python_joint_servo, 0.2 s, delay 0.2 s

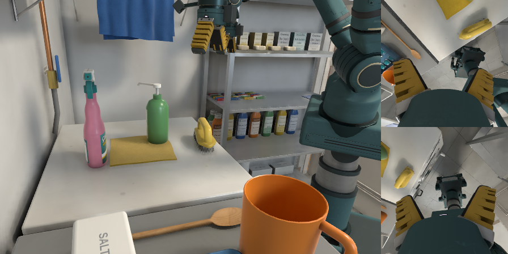R joints -29 34 2 94 -20 64 41, 511 31 294, 0 0 -100, 0 -100 0, 87. L joints 23 3 -1 105 -20 65 -17, 415 430 326, 0 0 -100, 0 -100 0, 87. Torso joints 155. Camera 154 1051 375, 41 -84 -35, -89 -45 4
right.servo_j([-0.501, 0.589, 0.036, 1.642, -0.357, 1.120, 0.723])
right.gripper.move(0.087)
left.servo_j([0.403, 0.056, -0.021, 1.830, -0.351, 1.132, -0.293])
left.gripper.move(0.087)
torso.move(0.155)

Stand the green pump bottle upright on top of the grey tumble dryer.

left.servo_j([0.384, 0.043, -0.010, 1.887, -0.371, 1.017, -0.181])
left.gripper.move(0.081)
